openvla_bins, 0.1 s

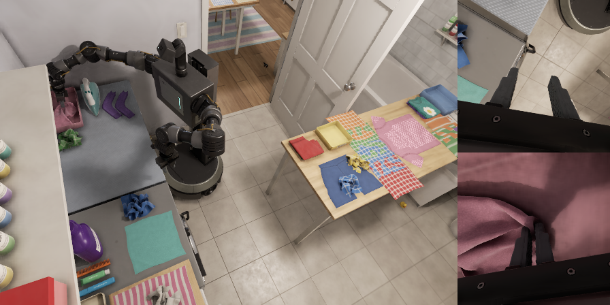R -1128 -324 1759, -28 61 74, -42 -77 47, 7. L -324 83 1404, -9 56 83, 73 -52 43, 44. Base. Camera 2238, 9 -56 -83

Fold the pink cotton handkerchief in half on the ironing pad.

129 128 125 128 128 128 15 128 128 128 128 128 128 103 128 128 128
